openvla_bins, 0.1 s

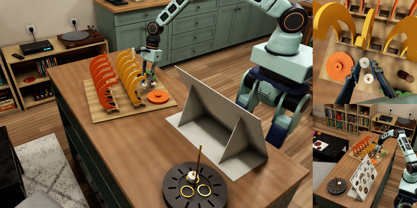R -55 -117 1297, -18 90 39, -75 -38 54, 33. Base. Camera 716, 0 -82 -58

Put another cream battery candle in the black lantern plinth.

133 128 114 132 139 131 1 128 128 128
